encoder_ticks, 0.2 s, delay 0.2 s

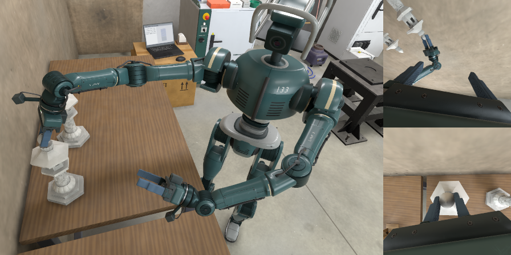R joints 84 54 -57 49 -124 86 25, 597 -589 1151, 35 -26 -90, -59 -81 1, 33. L joints 76 -5 -102 47 -121 -43 163, 582 -227 1160, 26 -90 36, 60 44 67, 110. Torso joints 481. Base. Camera 925 25 1770, -69 -24 -69, -41 91 10
3007,2661,1405,2609,639,3028,2331,33,2911,1988,884,2585,676,1559,3897,110,481,0,0,2048

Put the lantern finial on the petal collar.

2992,2665,1405,2614,643,3016,2335,0,2911,1987,884,2583,675,1558,3899,110,481,0,0,2048
